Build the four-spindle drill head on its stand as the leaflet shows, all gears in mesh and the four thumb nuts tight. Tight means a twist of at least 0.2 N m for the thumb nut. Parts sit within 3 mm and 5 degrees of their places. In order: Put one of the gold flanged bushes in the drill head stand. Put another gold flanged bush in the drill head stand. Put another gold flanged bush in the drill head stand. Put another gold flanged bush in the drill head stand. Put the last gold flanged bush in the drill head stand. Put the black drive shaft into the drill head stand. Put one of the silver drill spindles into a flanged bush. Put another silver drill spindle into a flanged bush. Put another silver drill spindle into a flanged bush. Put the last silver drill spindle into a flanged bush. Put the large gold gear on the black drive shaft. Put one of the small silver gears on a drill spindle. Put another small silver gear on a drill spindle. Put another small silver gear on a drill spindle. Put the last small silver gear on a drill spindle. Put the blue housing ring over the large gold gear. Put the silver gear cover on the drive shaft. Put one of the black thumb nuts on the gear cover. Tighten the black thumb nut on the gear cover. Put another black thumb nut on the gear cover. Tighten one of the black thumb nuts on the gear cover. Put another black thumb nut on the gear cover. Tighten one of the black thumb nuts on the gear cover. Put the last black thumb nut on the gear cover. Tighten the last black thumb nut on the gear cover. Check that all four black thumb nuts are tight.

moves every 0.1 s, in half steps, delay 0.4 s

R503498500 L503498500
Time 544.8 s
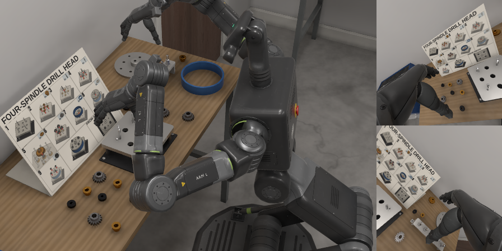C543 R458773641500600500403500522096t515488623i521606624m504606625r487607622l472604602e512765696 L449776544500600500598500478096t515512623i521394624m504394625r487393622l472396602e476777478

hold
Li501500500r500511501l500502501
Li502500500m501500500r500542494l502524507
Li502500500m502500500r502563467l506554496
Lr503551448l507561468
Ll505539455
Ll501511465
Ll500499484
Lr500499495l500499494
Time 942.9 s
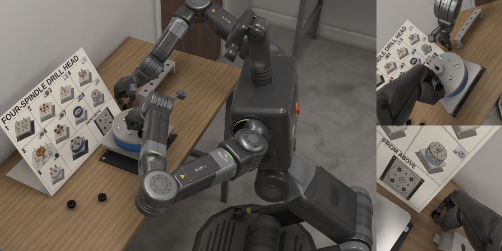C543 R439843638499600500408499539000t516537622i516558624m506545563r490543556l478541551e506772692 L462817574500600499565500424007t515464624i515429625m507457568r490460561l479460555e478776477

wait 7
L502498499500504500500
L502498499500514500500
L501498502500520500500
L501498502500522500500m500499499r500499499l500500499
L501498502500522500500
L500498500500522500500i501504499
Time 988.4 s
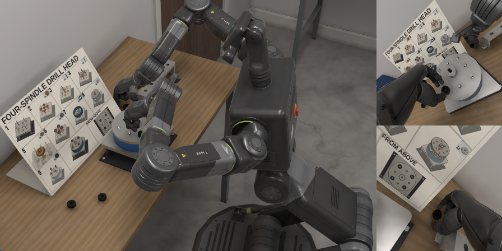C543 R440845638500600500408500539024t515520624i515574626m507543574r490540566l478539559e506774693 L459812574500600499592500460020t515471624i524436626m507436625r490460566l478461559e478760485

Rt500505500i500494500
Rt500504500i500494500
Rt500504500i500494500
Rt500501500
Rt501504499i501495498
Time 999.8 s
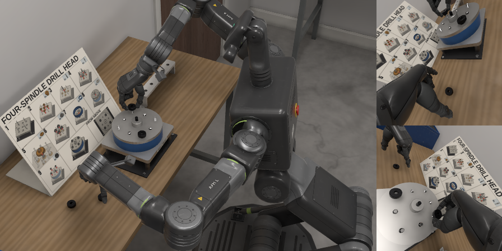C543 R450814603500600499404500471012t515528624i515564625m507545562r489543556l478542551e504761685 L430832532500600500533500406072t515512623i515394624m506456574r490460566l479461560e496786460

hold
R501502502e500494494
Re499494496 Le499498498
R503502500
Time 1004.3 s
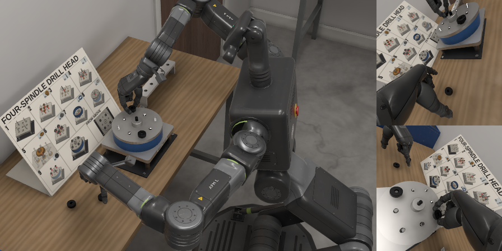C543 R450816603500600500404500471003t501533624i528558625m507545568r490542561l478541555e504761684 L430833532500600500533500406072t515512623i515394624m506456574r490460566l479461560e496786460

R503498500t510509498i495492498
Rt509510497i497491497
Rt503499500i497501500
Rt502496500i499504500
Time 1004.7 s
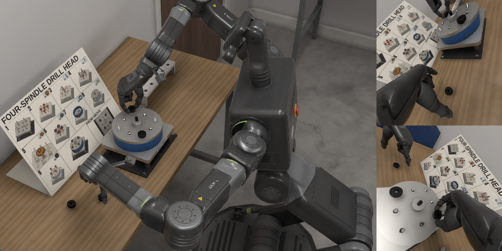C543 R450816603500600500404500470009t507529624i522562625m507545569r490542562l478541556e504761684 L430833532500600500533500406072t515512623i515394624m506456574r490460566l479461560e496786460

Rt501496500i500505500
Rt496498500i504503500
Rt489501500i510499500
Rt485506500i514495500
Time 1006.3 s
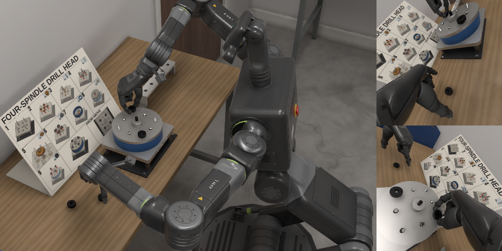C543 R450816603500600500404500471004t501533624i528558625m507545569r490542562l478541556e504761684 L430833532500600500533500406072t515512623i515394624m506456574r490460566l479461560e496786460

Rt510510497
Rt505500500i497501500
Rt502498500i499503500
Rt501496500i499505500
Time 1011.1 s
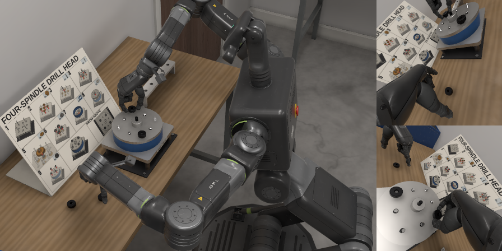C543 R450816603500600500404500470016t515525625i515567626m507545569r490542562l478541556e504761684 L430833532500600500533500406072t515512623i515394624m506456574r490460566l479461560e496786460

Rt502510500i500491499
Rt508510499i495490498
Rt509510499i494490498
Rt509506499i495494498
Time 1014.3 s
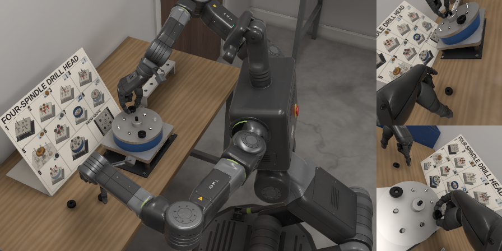C543 R450816603500600500404500470008t505530625i524561625m507545569r490542562l478541556e504761684 L430833532500600500533500406072t515512623i515394624m506456574r490460566l479461560e496786460

Rt502496500i499505500
Ri500505500
Rt496498500i504503500
Rt489501500i510499500
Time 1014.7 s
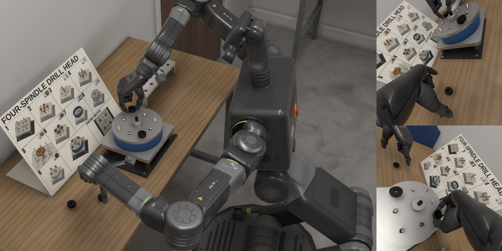C543 R450816603500600500404500470011t513528624i516564625m507545569r490542562l478541556e504761684 L430833532500600500533500406072t515512623i515394624m506456574r490460566l479461560e496786460

Rt485506500i514494500
Rt487508499i512492500
Rt495509500i505492500
Rt503509500i498491499
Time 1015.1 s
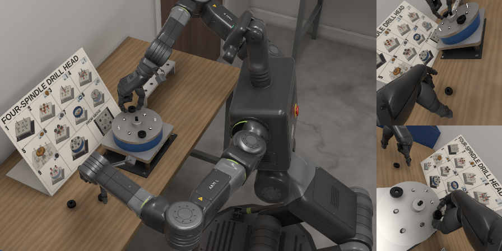C543 R450816603500600500404500470018t514524624i517569625m507545569r490542562l478541556e504761684 L430832531500600500533500406072t515512623i515394624m506456574r490460566l479461560e496786460

Rt508510500i494490498
Rt510507500
Rt509506499i496494498
Rt509506499i495495498
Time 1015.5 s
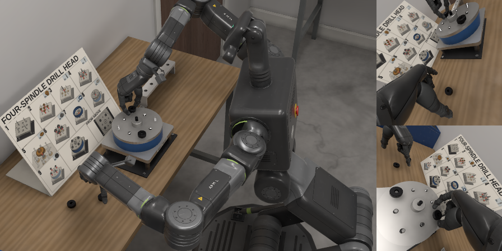C543 R450816603500600500404500471007t498531624i531561625m507545569r490542562l478541556e504761684 L430833532500600500533500406072t515512623i515394624m506456574r490460566l479461560e496786460

Rt510506498i495495497
Rt511506498i494495497
R504498502t512507498i494495497
Rt512508498i494494498
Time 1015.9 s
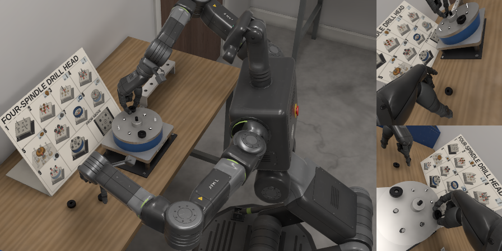C543 R450816603500600500404500471003t501533625i528558625m507545569r490542562l478541556e504761684 L430833532500600500533500406072t515512623i515394624m506456574r490460566l479461560e496786460

Rt511509498i494493498
Rt509510497
Rt504500500i496500500
Rt502497499i498503499
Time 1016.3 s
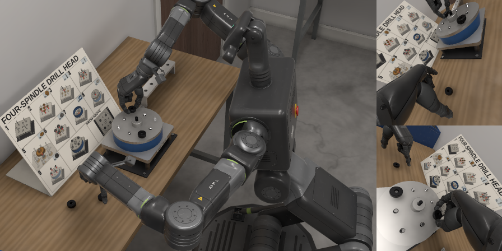C543 R450816603500600500404500470009t506530624i523562625m507545569r490542562l478541556e504761684 L430833532500600500533500406072t515512623i515394624m506456574r490460566l479461560e496786460

Rt501496499i499504499
Rt498497500i502503500
Rt492499500i508501500
Rt486504500i513496500
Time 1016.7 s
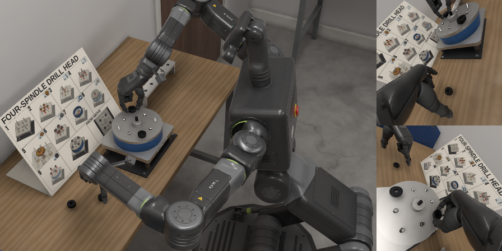C543 R450816603500600500404500470012t513528624i516565626m507545569r490542562l478541556e504761684 L430833532500600500533500406072t515512623i515394624m506456574r490460566l479461560e496786460

Rt486508500i514493500
Rt492509500i509492500
Rt500509500i501492499
Rt506510499i495490498
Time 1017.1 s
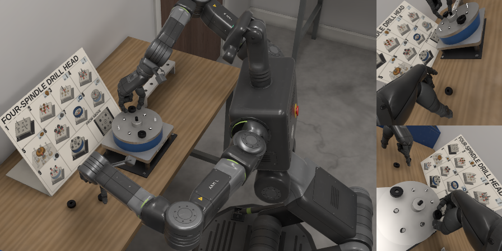C543 R450816603500600500404500470018t511524624i518569625m507545569r490542562l478541556e504761684 L430833531500600500533500406072t515512623i515394624m506456574r490460566l479461560e496786460

Rt508510499i493490497
Rt509506500i495494499
Rt509505500i496494498
Rt510505499i496495498
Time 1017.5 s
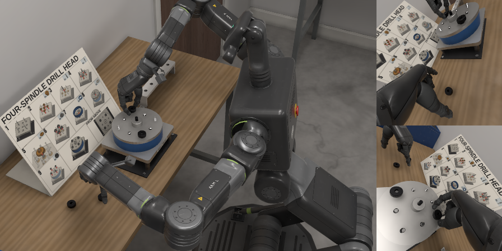C543 R450816603500600500404500471004t499533624i531560625m507545569r490542562l478541556e504761684 L430833532500600500533500406072t515512623i515394624m506456574r490460566l479461560e496786460

Rt511505498i495495497
Rt511506498i493495497
Rt512507498i493494497
Rt511508498i494493497
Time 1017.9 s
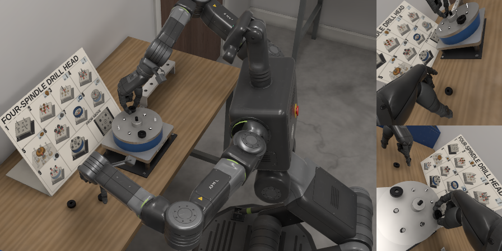C543 R450816603500600500404500471003t501533624i527559626m507545569r490542562l478541556e504761684 L430833532500600500533500406072t515512623i515394624m506456574r490460566l479461560e496786460

Rt510509497i495492497
Rt508510497
Rt503499500i498502500
Rt501496500i500504500
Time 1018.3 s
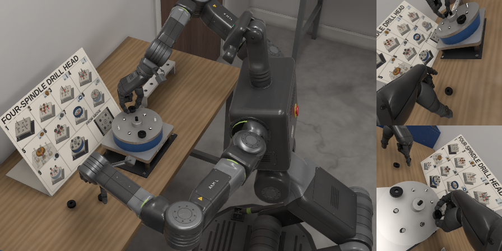C543 R450816603500600499404500470010t507529624i521563625m507545569r490542562l478541556e504761684 L430833532500600500533500406072t515512623i515394624m506456574r490460566l479461560e496786460

R503498500t499496500i501504500
Rt494498500i505502500
Rt488502500i511498500
Rt485506500i514494500
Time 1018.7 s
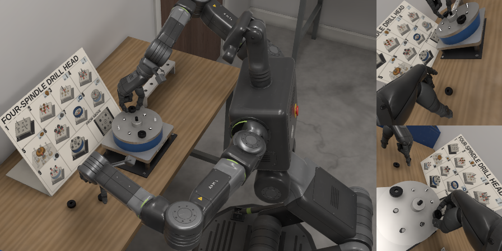C543 R450816603500600500404500470012t515527624i515565625m507545569r490542562l478541556e504761684 L430833532500600500533500406072t515512623i515394624m506456574r490460566l479461560e496786460

Rt489508500i511492500
Rt497509499i504492499
Rt504510499i497491498
Rt508510499i494490498
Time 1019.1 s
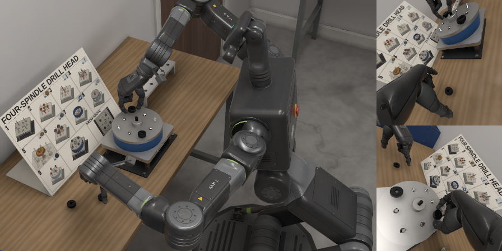C543 R450816603500600500404500471017t509524624i521568625m507545569r490542562l478541556e504761684 L430833531500600500533500406072t515512623i515394624m506456574r490460566l479461560e496786460

Rt509506500
Ri496494499
Rt509506499i495495497
Rt510506499i494495497
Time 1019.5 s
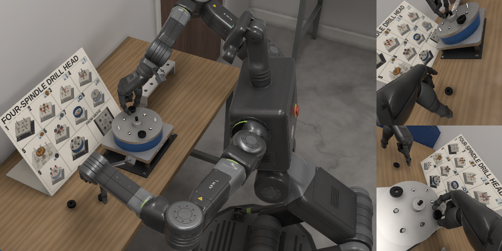C543 R450816603500600500404500471003t499534624i530558624m507545569r490542562l478541556e504761684 L430833532500600500533500406072t515512623i515394624m506456574r490460566l479461560e496786460

Rt511506498i494495497
Rt512507498i494494498
Rt512508498i494494498
Rt511509497i494493497
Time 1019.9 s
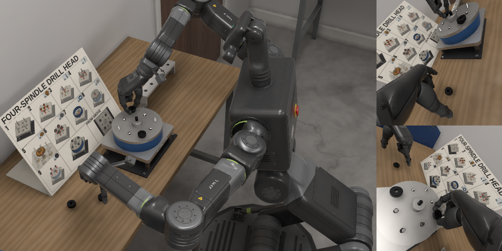C543 R450816603500600500404500470004t502533624i528558625m507545569r490542562l478541556e504761684 L430833532500600500533500406072t515512623i515394624m506456574r490460566l479461560e496786460

Rt509510497
Rt504500500i497501500
Rt501497500i498504500
Rt500496500i499505500
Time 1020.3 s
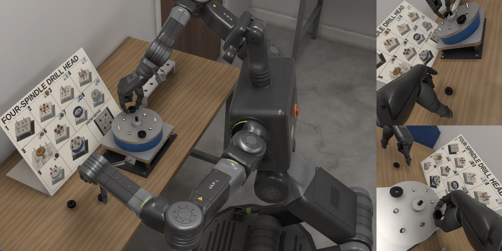C543 R450816603500600500404500470010t509529625i521563626m507545569r490542562l478541556e504761684 L430833532500600500533500406072t515512623i515394624m506456574r490460566l479461560e496786460

Rt496497500i503503500
Rt490500500i509499500
Rt486505500i514495500
Rt486508500i513492500
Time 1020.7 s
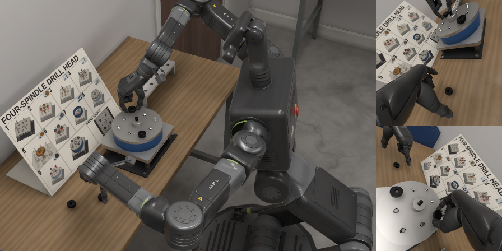C543 R450816603500600500404500470014t515527625i516566626m507545569r490542562l478541556e504761684 L430833532500600500533500406072t515512623i515394624m506456574r490460566l479461560e496786460

Rt493508499i507492499
Rt501509499i499491499
Rt508511499i495490498
Rt509509499i494491498
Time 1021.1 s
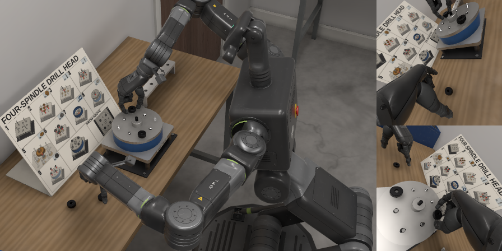C543 R450816603500600500404500471016t505525625i524567626m507545569r490542562l478541556e504761684 L430833532500600500533500406072t515512623i515394624m506456574r490460566l479461560e496786460

Rt509506500i495494498
Rt509505500i495495498
Rt510505499i495495497
Rt511506498i495495497
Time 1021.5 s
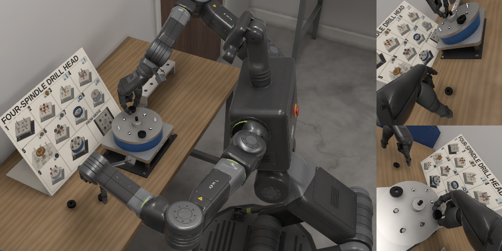C543 R450816603500600500404500471002t499534624i529557625m507545569r490542562l478541556e504761684 L430833532500600500533500406072t515512623i515394624m506456574r490460566l479461560e496786460

Rt512506498i494495497
Rt512507498i494494498
Rt511508498i494493498
Rt510509497i495492497
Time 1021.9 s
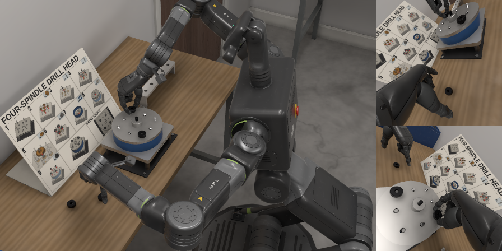C543 R450816603500600500404500470005t502532625i526559625m507545569r490542562l478541556e504761684 L430833532500600500533500406072t515512623i515394624m506456574r490460566l479461560e496786460

Ri497491497
Rt503498500i498502500
Rt501496500i500505500
Rt499496500i502504500
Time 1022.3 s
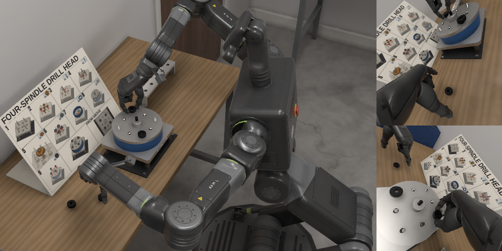C543 R450816603500600500404500470011t509529624i519564626m507545569r490542562l478541556e504761684 L430833532500600500533500406072t515512623i515394624m506456574r490460566l479461560e496786460

Rt493498500i507501500
Rt487503500i512497500
Rt485507500i514493500
Rt490509500i509492500
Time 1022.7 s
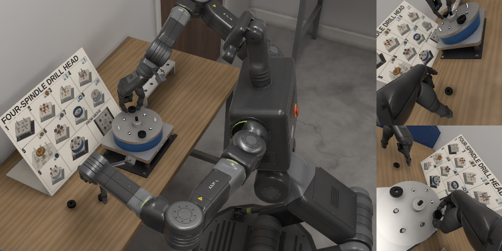C543 R450816603500600500404500470015t514526624i515567626m507545569r490542562l478541556e504761684 L430833532500600500533500406072t515512623i515394624m506456574r490460566l479461560e496786460

Rt498509500i502492499
Rt506510499i496491498
Rt509510499i494490497
Rt509506499i495494498
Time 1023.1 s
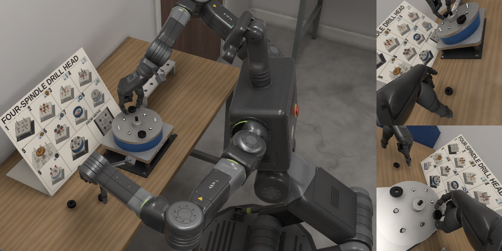C543 R450816603500600500404500471014t502527625i528566626m507545569r490542562l478541556e504761684 L430833532500600500533500406072t515512623i515394624m506456574r490460566l479461560e496786460

Rt509505499
Rt510505499i496495498
Rt510506499i495495498
Rt511506498i494495497
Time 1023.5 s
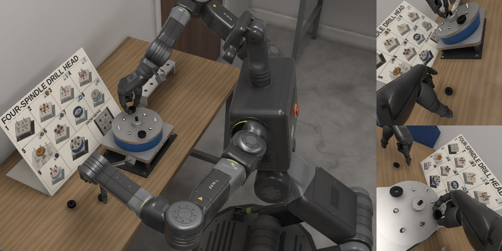C543 R450816603500600500404500471002t500534624i529557625m507545569r490542562l478541556e504761684 L430833532500600500533500406072t515512623i515394624m506456574r490460566l479461560e496786460

Rt511507498i493495497
Rt512508498i494493497
Rt511509498i495492498
hold
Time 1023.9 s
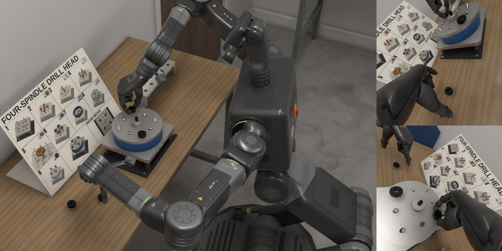C543 R450816603500600500404500470005t503532624i526560625m507545569r490542562l478541556e504761684 L430833532500600500533500406072t515512623i515394624m506456574r490460566l479461560e496786460

Rt504499500i497501500
Rt502496499i499504499
Rt501496499i500504499
Rt496497500i505503500
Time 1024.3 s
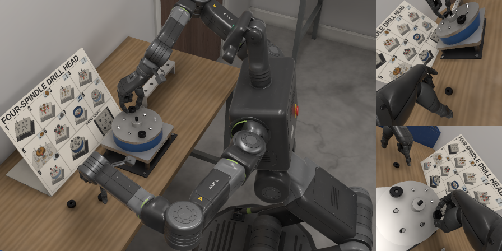C543 R450816603500600500404500470011t511528625i518564625m507545569r490542562l478541556e504761684 L430833532500600500533500406072t515512623i515394624m506456574r490460566l479461560e496786460

Rt489501500i510499500
Rt485506500i514495500
Rt487508500i512492500
Rt495508500i505492500
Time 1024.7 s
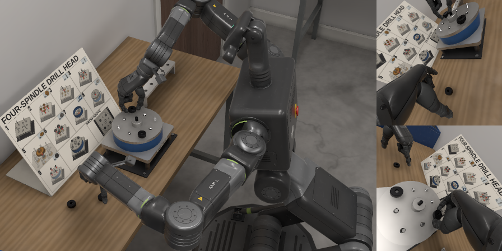C543 R450816603500600500404500470016t514525624i515567625m507545569r490542562l478541556e504761684 L430833531500600500533500406072t515512623i515394624m506456574r490460566l479461560e496786460

Rt503509500i498491499
Rt508511499i494490498
Rt510507500
Ri496495498
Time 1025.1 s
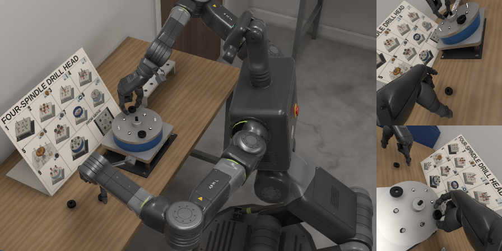C543 R450816603500600500404500471011t500528624i530564625m507545569r490542562l478541556e504761684 L430833532500600500533500406072t515512623i515394624m506456574r490460566l479461560e496786460

Rt509505499i495495498
Rt510506499i495495498
Rt511506498i494495497
Rt511507498i494495497
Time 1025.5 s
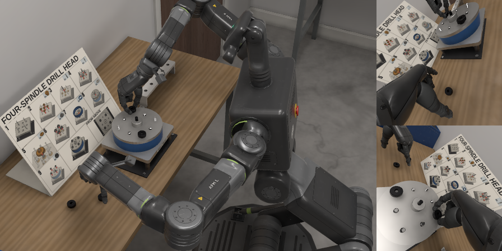C543 R450816603500600500404500471002t500534624i529557625m507545569r490542562l478541556e504761684 L430833532500600500533500406072t515512623i515394624m506456574r490460566l479461560e496786460

Rt511508497i493494497
Rt510509497
Rt509509497i496492497
Rt504499500i497501500
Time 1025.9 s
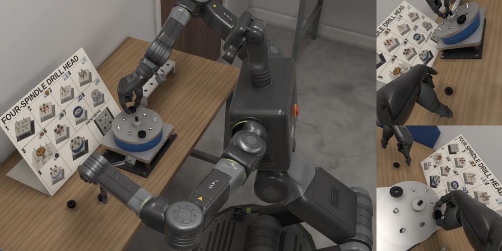C543 R450816603500600500404500470006t504531624i525560625m507545569r490542562l478541556e504761684 L430833532500600500533500406072t515512623i515394624m506456574r490460566l479461560e496786460

Rt503497500i498503500
Rt501495500i499505500
Rt498497500i502503500
Rt492499500i508501500
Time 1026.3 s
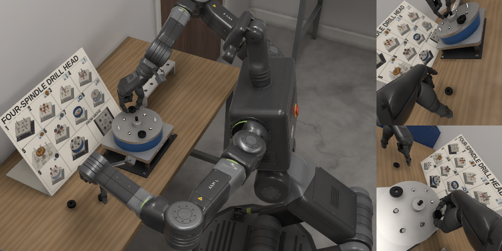C543 R450816603500600500404500470011t512528624i517564625m507545569r490542562l478541556e504761684 L430833532500600500533500406072t515512623i515394624m506456574r490460566l479461560e496786460

Rt486504500i513496500
Rt486508500i514493500
Rt491509500i508492500
Rt500509500i501492499
